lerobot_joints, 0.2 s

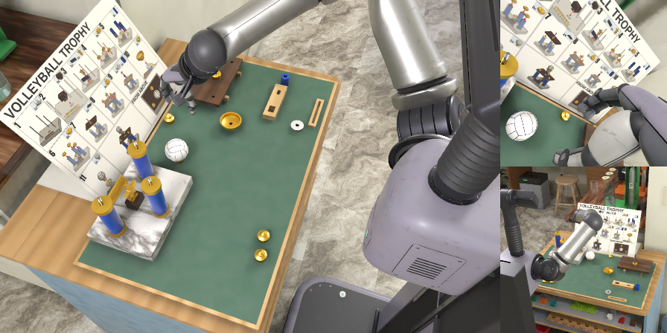R joints 141 32 35 103 -89 -53 81, 554 -155 208, -3 2 -100, 94 -35 -4, 52, tips 12 7 104, 19 71 105, 5 71 105, -9 33 55. Torso joints 743. Base. Camera 207 372 866, 19 -53 -83, -94 -33 -1
{"j1.pos": 141.4, "j2.pos": 32.4, "j3.pos": 34.7, "j4.pos": 102.9, "j5.pos": -88.5, "j6.pos": -53.2, "j7.pos": 80.8, "grip.pos": 64, "thumb_x.pos": 12.4, "thumb_y.pos": 6.8, "thumb_z.pos": 104.3, "index_x.pos": 19.5, "index_y.pos": 71.0, "index_z.pos": 105.0, "middle_x.pos": 5.2, "middle_y.pos": 71.3, "middle_z.pos": 105.0, "ring_x.pos": -8.6, "ring_y.pos": 33.4, "ring_z.pos": 55.3, "t1.pos": 743.5, "forward.pos": 0.0, "left.pos": 0.0, "turn_left.pos": 0.0}

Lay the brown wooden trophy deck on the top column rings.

{"j1.pos": 141.6, "j2.pos": 33.0, "j3.pos": 31.5, "j4.pos": 100.5, "j5.pos": -88.2, "j6.pos": -56.3, "j7.pos": 86.1, "grip.pos": 65, "thumb_x.pos": 11.7, "thumb_y.pos": 7.2, "thumb_z.pos": 104.4, "index_x.pos": 19.4, "index_y.pos": 71.2, "index_z.pos": 105.0, "middle_x.pos": 5.2, "middle_y.pos": 71.1, "middle_z.pos": 105.0, "ring_x.pos": -8.6, "ring_y.pos": 33.4, "ring_z.pos": 55.4, "t1.pos": 742.6, "forward.pos": 0.0, "left.pos": 0.1, "turn_left.pos": 0.0}
